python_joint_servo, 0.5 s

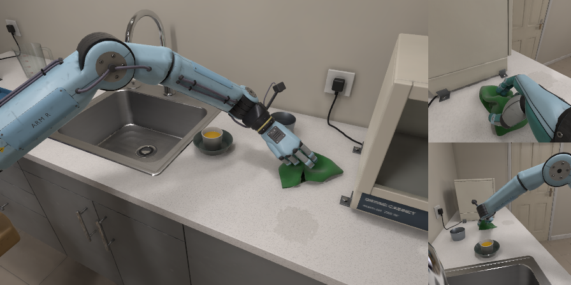R joints 29 58 -6 68 112 -46 -19, 843 -634 49, 45 -49 -75, -68 -73 7, 50, tips 15 15 125, 24 79 125, 6 80 125, -10 40 66, -22 39 59. Torso joints 630. Camera 120 -733 600, 71 39 -59, 46 -89 -3
arm.servo_j([0.513, 1.006, -0.109, 1.186, 1.960, -0.810, -0.329])
arm.gripper.move(0.050)
arm.move_thumb(0.015, 0.015, 0.125)
arm.move_index(0.024, 0.079, 0.125)
arm.move_middle(0.006, 0.080, 0.125)
arm.move_ring(-0.010, 0.040, 0.066)
arm.move_little(-0.022, 0.039, 0.059)
torso.move(0.630)

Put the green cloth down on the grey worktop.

arm.servo_j([0.504, 0.841, -0.089, 1.315, 1.968, -0.844, -0.365])
arm.gripper.move(0.058)
arm.move_thumb(0.015, 0.009, 0.125)
arm.move_index(0.024, 0.084, 0.125)
arm.move_middle(0.006, 0.084, 0.125)
arm.move_little(-0.021, 0.040, 0.059)
